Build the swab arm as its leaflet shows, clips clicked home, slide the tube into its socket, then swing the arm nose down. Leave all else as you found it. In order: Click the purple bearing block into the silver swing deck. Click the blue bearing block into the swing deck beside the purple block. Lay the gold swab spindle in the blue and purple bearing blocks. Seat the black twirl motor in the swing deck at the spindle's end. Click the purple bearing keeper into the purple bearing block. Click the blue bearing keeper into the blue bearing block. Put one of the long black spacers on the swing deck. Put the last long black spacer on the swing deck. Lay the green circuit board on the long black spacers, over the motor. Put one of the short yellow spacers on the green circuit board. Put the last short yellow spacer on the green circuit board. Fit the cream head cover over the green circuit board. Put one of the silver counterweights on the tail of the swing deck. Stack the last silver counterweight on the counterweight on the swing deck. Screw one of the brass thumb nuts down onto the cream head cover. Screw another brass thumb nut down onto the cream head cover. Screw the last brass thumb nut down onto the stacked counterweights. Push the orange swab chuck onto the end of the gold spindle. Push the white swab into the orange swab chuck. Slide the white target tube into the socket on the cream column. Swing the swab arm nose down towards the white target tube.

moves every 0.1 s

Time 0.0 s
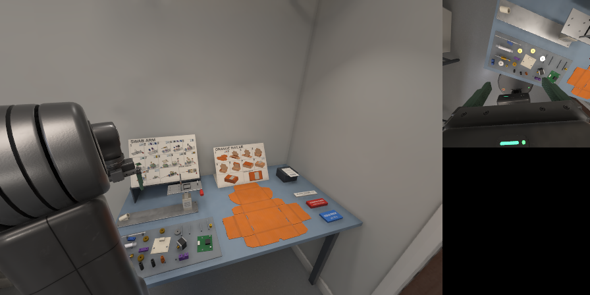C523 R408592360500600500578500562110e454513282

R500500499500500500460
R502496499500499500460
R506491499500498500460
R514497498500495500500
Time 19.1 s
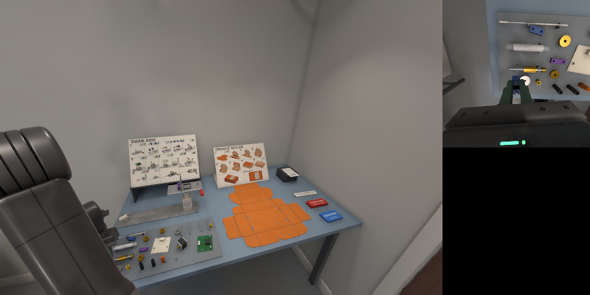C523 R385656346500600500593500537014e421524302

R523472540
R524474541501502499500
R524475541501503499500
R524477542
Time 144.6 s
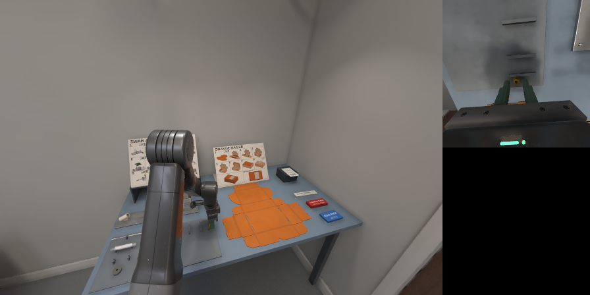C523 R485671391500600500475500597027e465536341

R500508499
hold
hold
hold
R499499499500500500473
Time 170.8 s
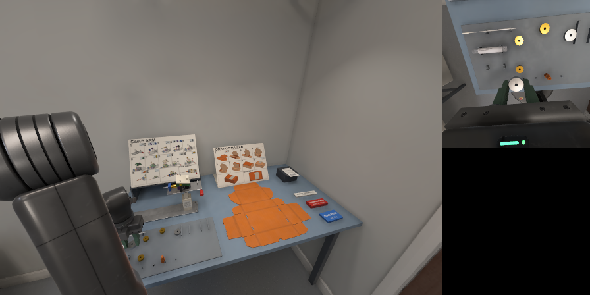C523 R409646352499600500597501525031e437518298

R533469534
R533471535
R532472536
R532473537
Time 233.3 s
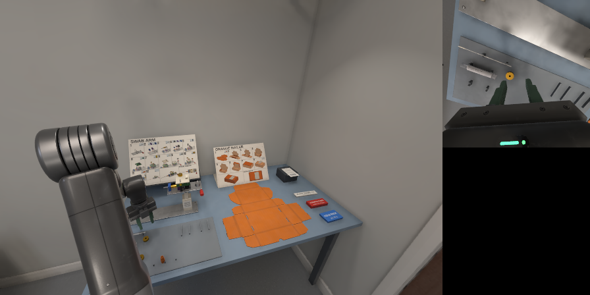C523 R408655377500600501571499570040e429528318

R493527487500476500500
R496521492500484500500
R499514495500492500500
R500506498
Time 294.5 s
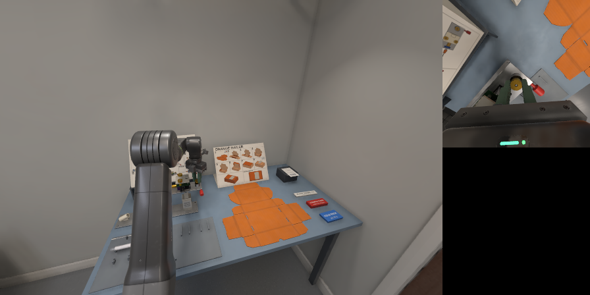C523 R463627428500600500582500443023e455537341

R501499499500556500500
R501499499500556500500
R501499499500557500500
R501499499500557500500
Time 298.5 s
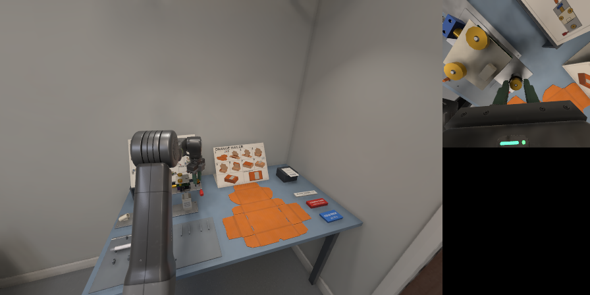C523 R464627428499600500536500593031e455537341

R500499498500444500500
R499499499500443500500
R499499499501443500500
R500499499501444500500
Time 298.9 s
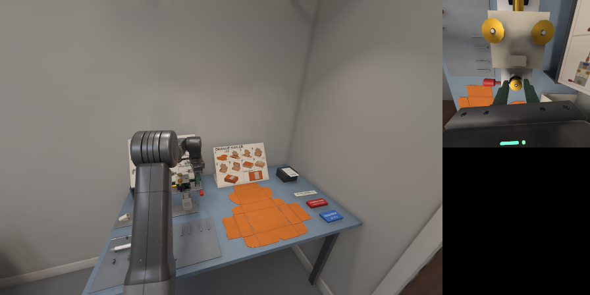C523 R463627428499600500455500589031e455537341

R500499498501444500500
R500499499500447500500
R500499499500466500500
R500499499
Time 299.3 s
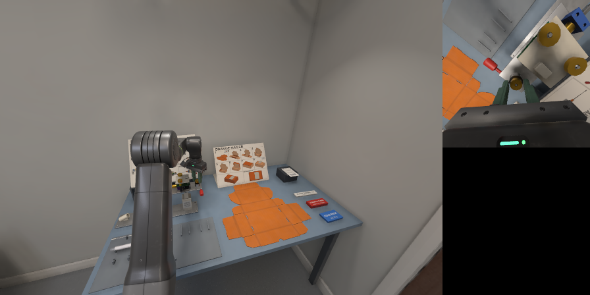C523 R463627428500600499412500547031e455537341

hold
hold
R500499498501500500469
hold
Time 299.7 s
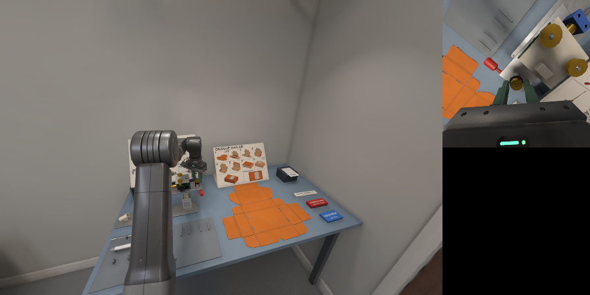C523 R463627428499600500412499547028e455537341

R500499499500500500500
hold
R500499499500504500500
R500499499500522500500
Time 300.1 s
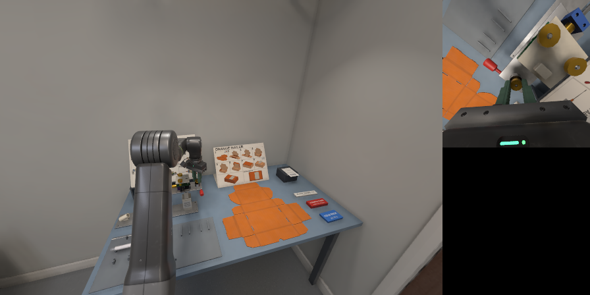C523 R463627428499600500415499552023e455537341

R500499499500541500500
R500499499500550500500
R500499499500552500500
R500499499499553500500
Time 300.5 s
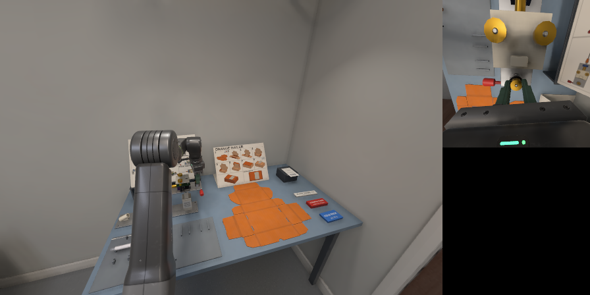C523 R463627428499600500472499596023e455537341

R500499499499553500500
R500499499499552500500
R500499499500552500500
R500499499500553500500
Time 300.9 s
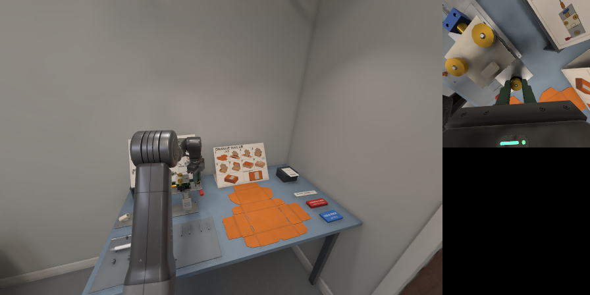C523 R463627428499600500547500588023e455537341

R500499499500553500500
R500499499499552500500
R500499499499552500500
R500499499500553500500
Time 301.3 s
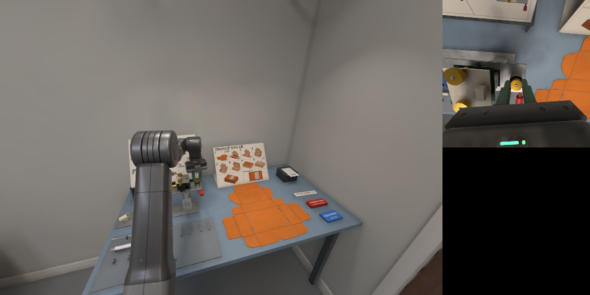C523 R463627428500600500595500531023e455537341

R500499499500553500500
R500499499500552500500
R500499499500552500500
R500499499500553500500
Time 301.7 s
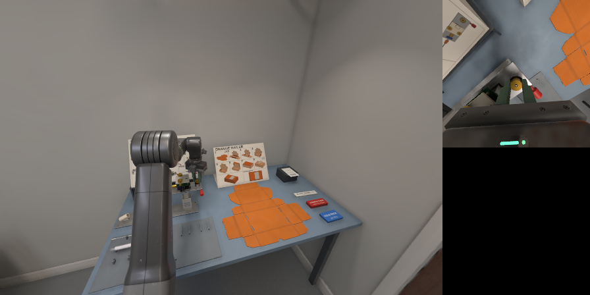C523 R463627428499600500589500455023e455537341

R500499499500553500500
R500499499500553500500
R500499499500552500500
R500499499500552500500
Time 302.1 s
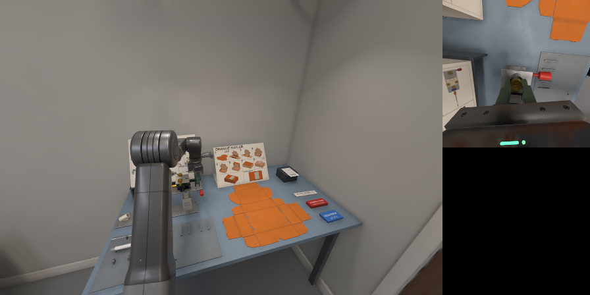C523 R463627428500600500533500405023e455537341

R500499499500553500500
R500499499499553500500
R500499499499552500500
R500499499500552500500
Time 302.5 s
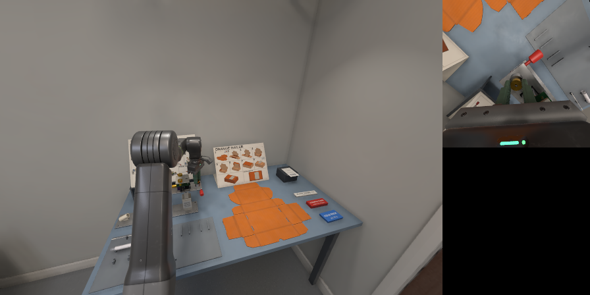C523 R463627428500600500457500410023e455537341

R500499499500553500500
R500499499500553500500
R500499499500549500500
R500499499500531500500
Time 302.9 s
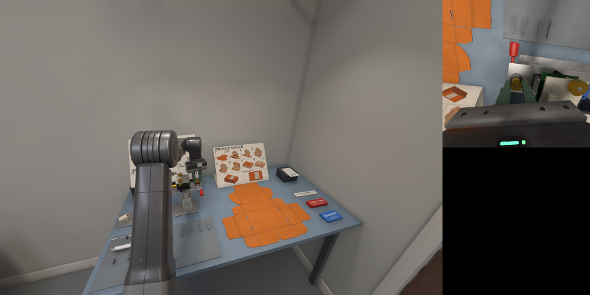C523 R463627428500600500408500461023e455537341

hold
R500499499500502500500
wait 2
R500499499500499500510
R500499499500499500508
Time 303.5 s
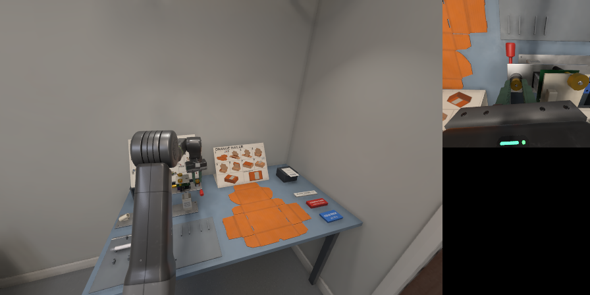C523 R463627428499600500406499465023e455537341

hold
hold
R500499498500496500500
R500498498500477500500
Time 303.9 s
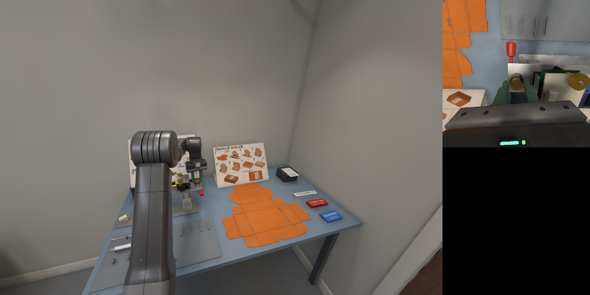C523 R463628428499600500407499463031e455537341

R500498498500456500500
R500499499501445500500
R500500499501443500500
R500499498500443500500
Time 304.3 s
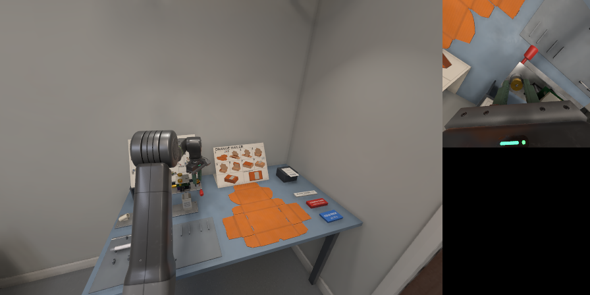C523 R464627428500600500455500410031e455537341

R500499498500444500500
R499499499500444500500
R500499499500443500500
R500499499500443500500
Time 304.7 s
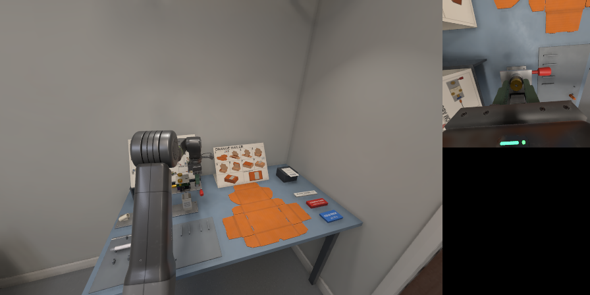C523 R463627428500600500536500407031e455537341

R500499498501444500500
R500499498501444500500
R500499498500443500500
R500499499500443500500
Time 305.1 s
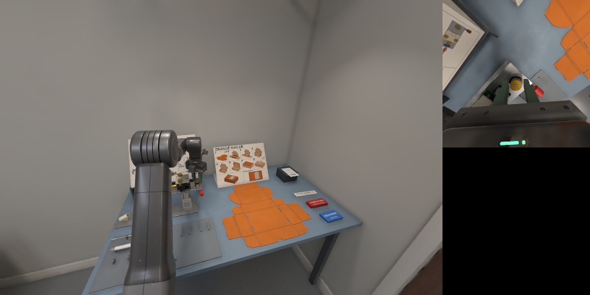C523 R464627428500600500593500464031e455537341

R500499499500444500500
R500499499500444500500
R500499499500443500500
R499499499501443500500
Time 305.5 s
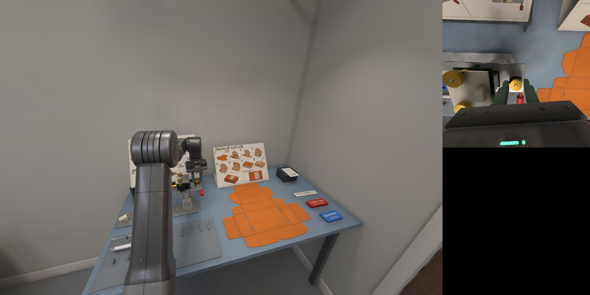C523 R464627428499600500589501545031e455537341

R500499498501444500500
R500499498500444500500
R500499499500443500500
R500499499501443500500
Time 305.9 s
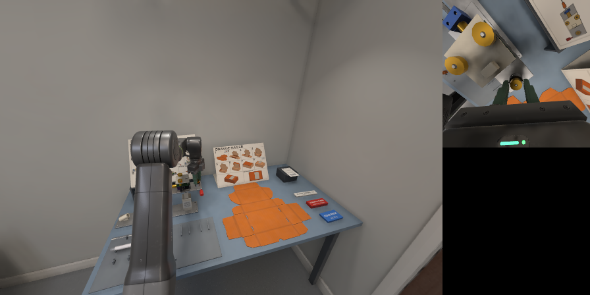C523 R463627428499600499526501596031e455537341

R500499498501444500500
R500499498501444500500
R499499499500443500500
R500499499500443500500
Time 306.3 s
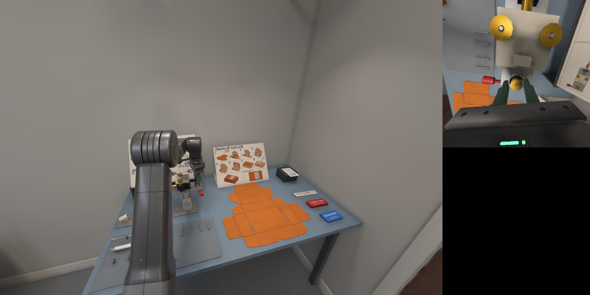C523 R463627428499600500446500584031e455537341

R500499499501447500500
R500499498501467500500
R500498498500488500500
R500499499500498500500
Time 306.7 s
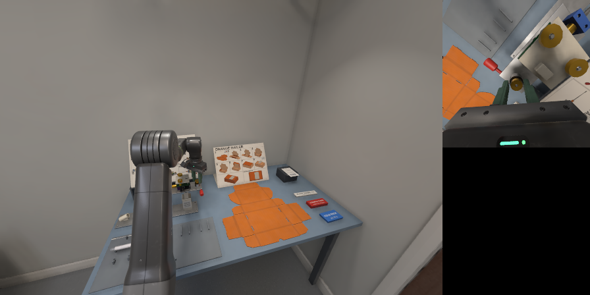C523 R463627428499600500412500547031e455537341

hold
R500499499500500500469
hold
hold
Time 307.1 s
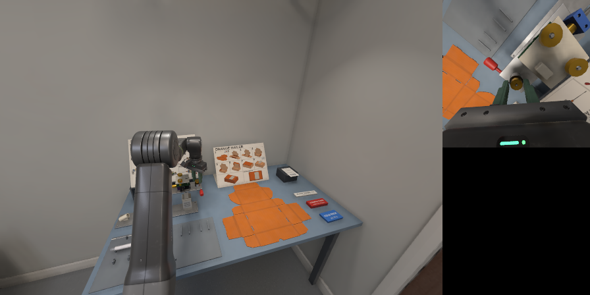C523 R463627428499600500412500547025e455537341

hold
R500499498
hold
R500499498500504500500
R500499498500522500500
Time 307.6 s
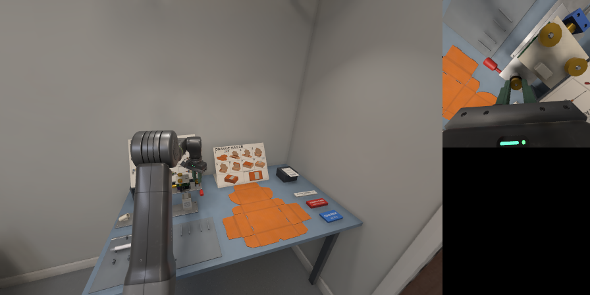C523 R463627428499600500413500549023e455537341

R500499498500541500500
R500499498500550500500
R500499498500552500500
R500499498500553500500
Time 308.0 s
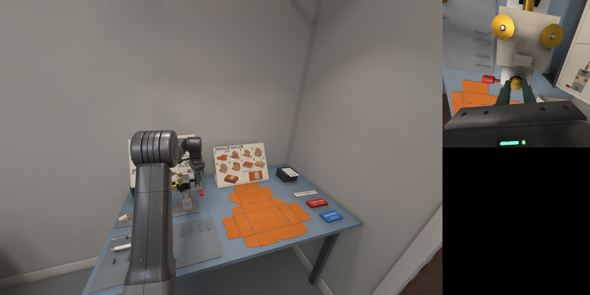C523 R464627428499600500462500593023e455537341

R500499498499553500500
R500499499499552500500
R500499499499552500500
R500499499499553500500
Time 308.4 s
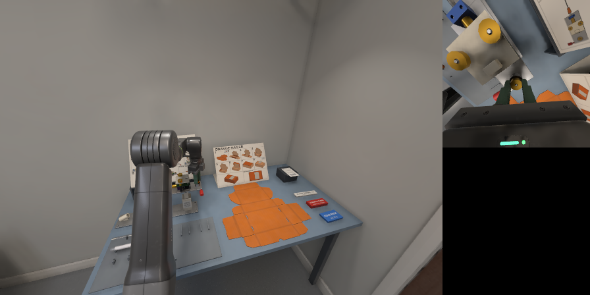C523 R464627428499600500538500593023e455537341

R500499499499553500500
R500499499500553500500
R500499499500552500500
R500499499500552500500
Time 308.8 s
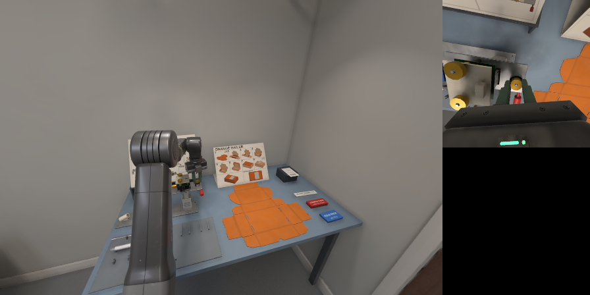C523 R463627428500600500592500539023e455537341

R500499499500553500500
R500499500500553500500
R500499500500552500500
R500499500500552500500
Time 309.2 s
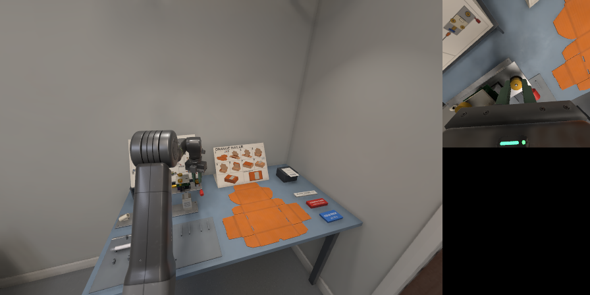C523 R463627428500600500593500464023e455537341

R501499500500553500500
R501499499500553500500
R501499499500553500500
R501499499500552500500
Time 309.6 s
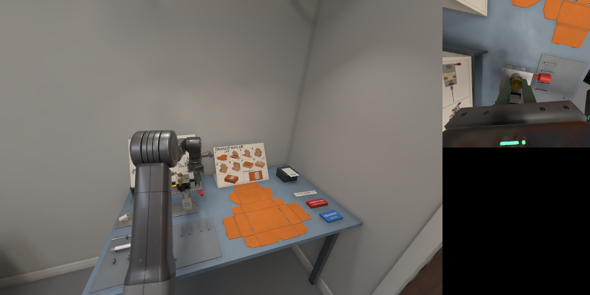C523 R463627428500600500541500409023e455537341

R501499499500552500500
R501499499500553500500
R501499499500553500500
R501499499500553500500
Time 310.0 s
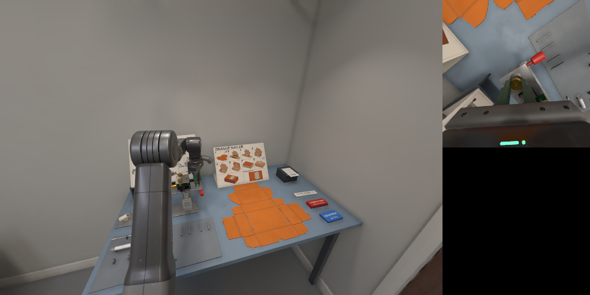C523 R463628428500600500466500406023e455537341

R501499498500552500500
R501499498499552500500
R501499498499549500500
R501499498500531500500
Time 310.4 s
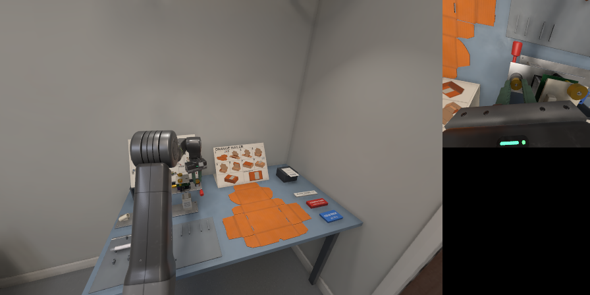C523 R463628428500600500411500455023e455537341

R501499498500512500500
hold
hold
R500499499500500500500
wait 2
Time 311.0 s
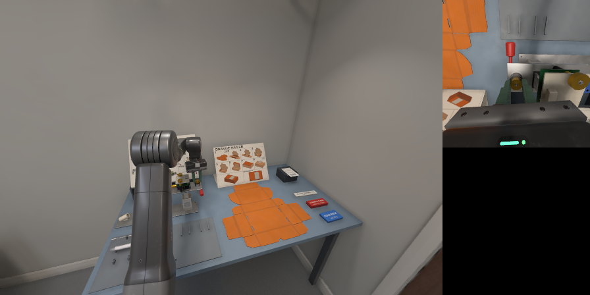C523 R463628428500600500406500465023e455537341

hold
R500499498500500500510
R500499498500500500508
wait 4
R500499499500498500500
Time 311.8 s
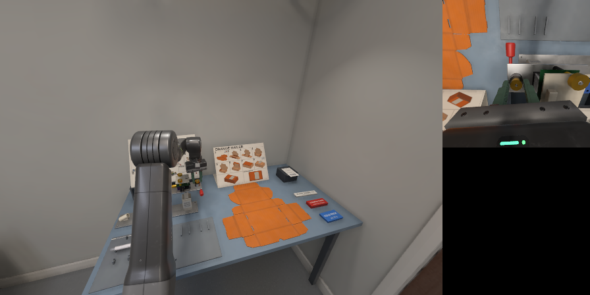C523 R463628428500600500406500465031e455537341

R500499499500481500500
R500499499500459500500
R500499498500446500500
R500499498501443500500
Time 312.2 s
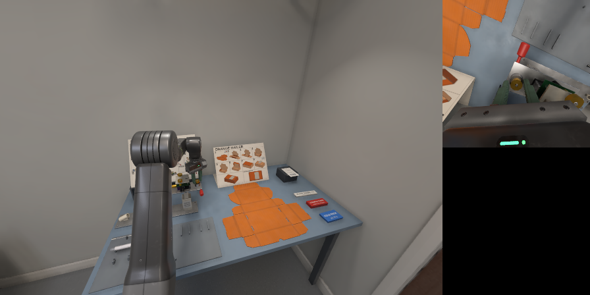C523 R463628428500600500435500424031e455537341

R500499498501443501500
R500499499500444500500
R500499499500444500500
R500499499500443500500
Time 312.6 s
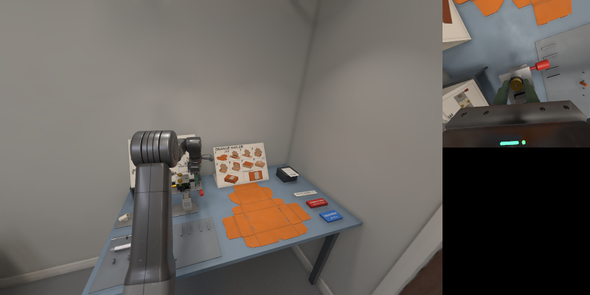C523 R463628428500600500512500401031e455537341

R500499498500443500500
R500499499500444500500
R500499499500444500500
R500499499501444500500
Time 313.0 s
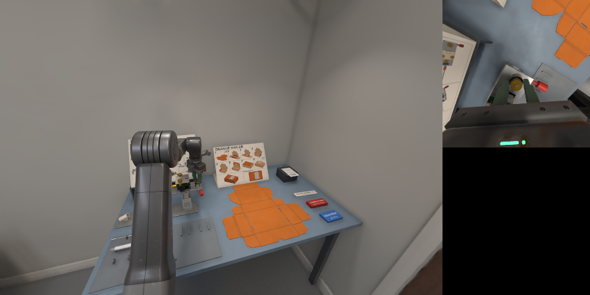C523 R463628428500600500582500442031e455537341

R500499498501443500500
R500499498500443500500
R500499499500444500500
R499499499500444500500
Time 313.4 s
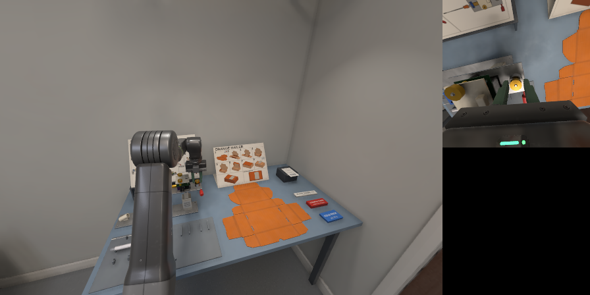C523 R464628428499600500598501521031e455537341

R500499498501443500500
R500499498501443500500
R500499499500444500500
R499499499500444500500
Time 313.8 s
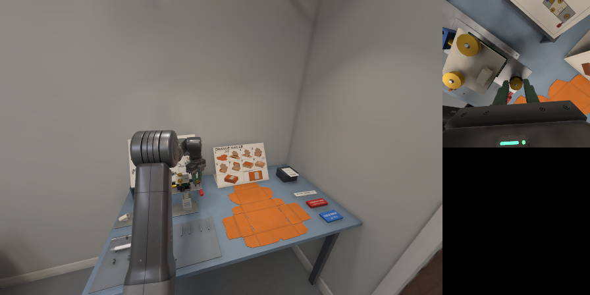C523 R463628428499600500550501587031e455537341

R500499499501443500500
R500499498501443500500
R500499498500444500500
R500499499500444500500
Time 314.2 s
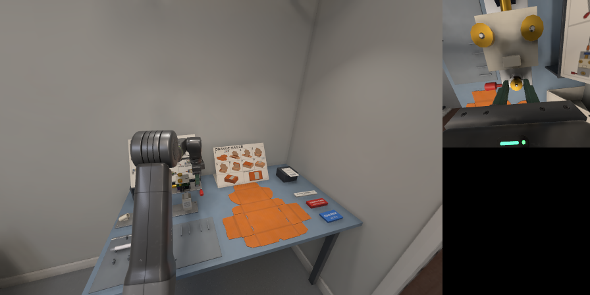C523 R463628428499600500469500595031e455537341

R500499499501443500500
R500499499501445500500
R500499499501462500500
R500499499500484500500
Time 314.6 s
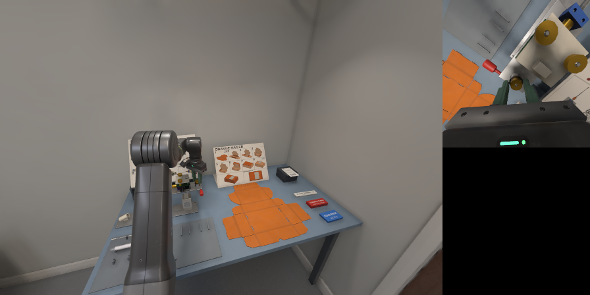C523 R463628428499600500413500550031e455537341

hold
hold
R500499498501500500469
hold
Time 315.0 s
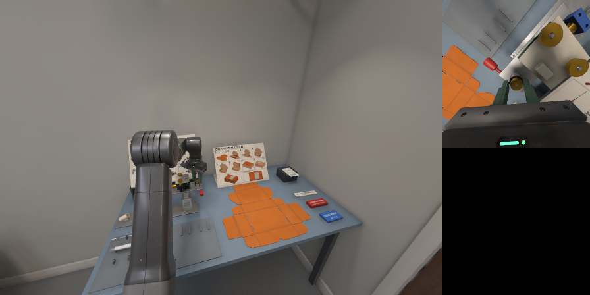C523 R464628428500600500412500547031e455537341

hold
hold
hold
hold
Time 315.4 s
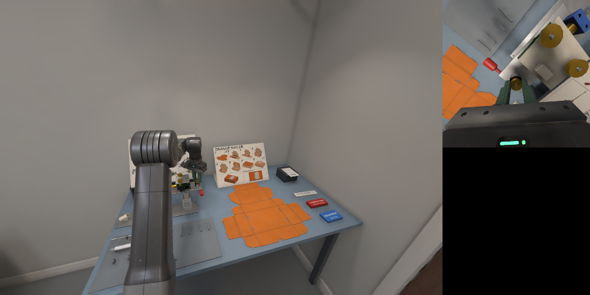C523 R463628428499600500412499547023e455537341

R500499499500502500500
R500499499499519500500
R500499499499541500500
R500499499500553500500
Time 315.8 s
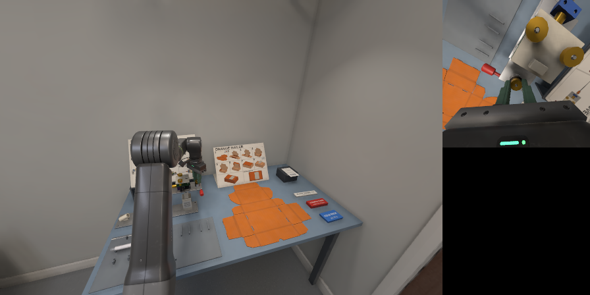C523 R463628428499600500429500571023e455537341

R500499499500556499500
R500499499500557499500
R500499499500557500500
R500499499500557500500
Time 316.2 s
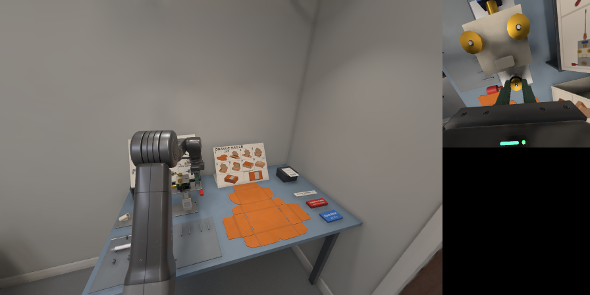C523 R463628428500600500505500600023e455537341

R500499499500556500500
R500499499500556500500
R500499499499557500500
R500499499499557500500
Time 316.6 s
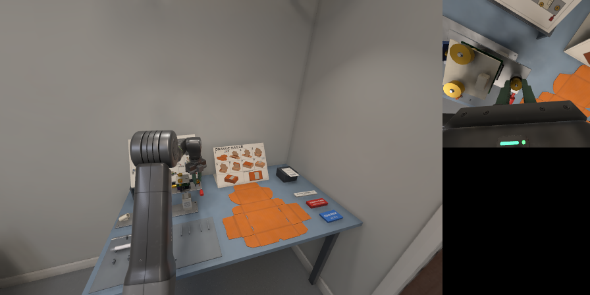C523 R463628428500600500577500564023e455537341

R500499499500557500500
R500499499500556500500
R500499499500556500500
R500499499500557500500
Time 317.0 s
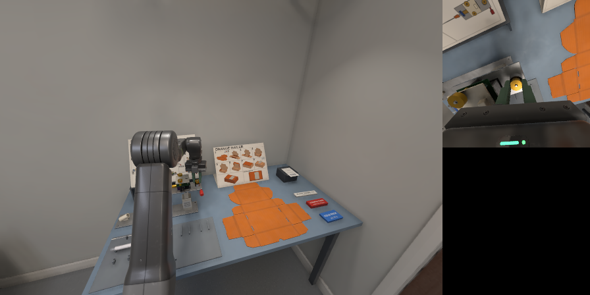C523 R463628428500600499599500486023e455537342

R500499499500557500500
R500499499500557500500
R500499499500557500500
R500499499500557500500
